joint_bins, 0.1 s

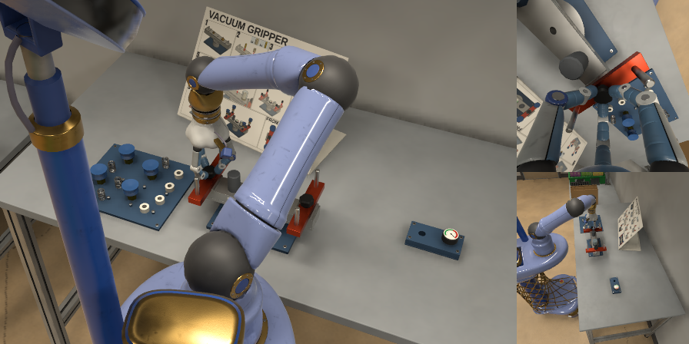R joints -141 -52 -107 112 -58 63 -37, 472 98 132, 0 0 -100, -11 99 0, 20, tips 0 -18 146, 15 9 146, -16 10 146. Torso joints 571. Base. Camera -602 -137 1145, 73 9 -68, 13 -99 1

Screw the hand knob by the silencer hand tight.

126 132 124 128 132 124 152 10 128 128 128 128 128 128 128 128 128 128 128 128 128
